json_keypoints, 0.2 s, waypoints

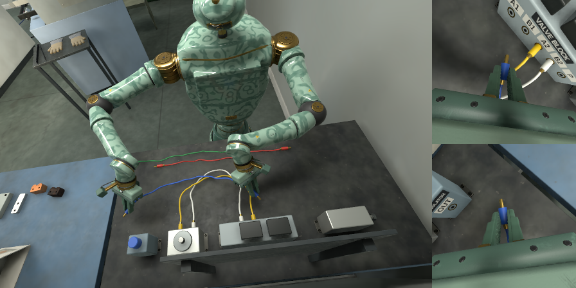R 572 -458 80, 44 -30 -85, -57 -82 0, 14. L 571 33 81, 45 19 -87, 56 -82 11, 13. Base. Camera 825 -45 809, -56 -5 -83, 9 99 -12
{"right": {"points": [519.2, -422.2, 182.1, 581.0, -444.5, 80.2, 562.0, -472.0, 80.2]}, "left": {"points": [516.1, 10.8, 185.0, 579.9, 19.7, 82.4, 561.4, 47.0, 78.7]}, "base": [0.0, 0.0, 0.000]}

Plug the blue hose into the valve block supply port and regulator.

{"right": {"points": [527.7, -413.0, 182.4, 589.3, -431.3, 80.6, 580.6, -449.4, 80.6]}, "left": {"points": [524.2, -11.0, 184.2, 588.4, -9.0, 82.3, 580.0, 9.1, 79.4]}, "base": [0.1, 0.0, 0.000]}
